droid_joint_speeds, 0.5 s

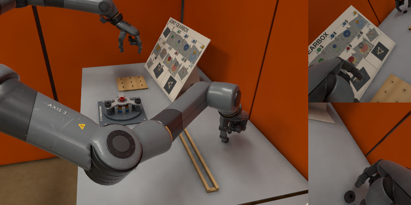R joints 41 42 -37 73 49 -54 12, 721 -275 37, -1 -1 -100, 97 25 -1, 21, tips 17 20 123, 26 72 125, 6 44 75, -13 40 67. L joints 69 79 -73 91 103 -43 -12, 660 320 164, 0 0 -100, -82 58 0, 45, tips 16 -4 124, 27 -88 125, 6 -44 75, -13 -41 67. Torso joints 642. Base. Camera 170 -708 559, 44 73 -52, 86 -51 0

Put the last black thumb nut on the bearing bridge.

[-0.02, -0.02, 0.00, 0.02, -0.09, 0.00, 0.13, 0.78, 0.000, 0.000, 0.000, 0.000, 0.000, 0.000, 0.000, 0.000, 0.000, 0.000, 0.000, 0.000, 0.00, 0.00, 0.00, 0.00, 0.00, 0.00, 0.00, 0.53, 0.000, 0.000, 0.000, 0.000, 0.000, 0.000, 0.000, 0.000, 0.000, 0.000, 0.000, 0.000, 0.000, 0.000, 0.000, 0.000]
